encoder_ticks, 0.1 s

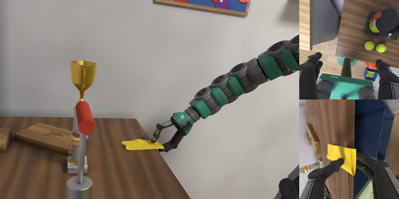R joints 61 11 30 26 0 11 80, 373 -708 4, 73 2 -68, -68 -2 -73, 23, tips 0 -20 145, 12 19 146, -12 20 146. L joints -15 5 -2 17 3 32 115, 530 58 289, 0 0 -100, 14 -99 0, 126, tips 0 75 145, 12 -74 147, -12 -74 147. Camera 742 144 426, -33 -90 -27, -94 31 13
2738,2174,2387,2346,2043,2178,2954,23,0,-20,145,12,19,146,-12,20,146,1875,2111,2028,2240,2087,2411,3354,126,0,75,145,12,-74,147,-12,-74,147

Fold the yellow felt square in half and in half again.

2736,2173,2380,2345,2048,2178,2962,15,0,-16,145,12,15,146,-12,15,146,1875,2111,2028,2241,2087,2411,3354,126,0,75,145,12,-74,147,-12,-74,147
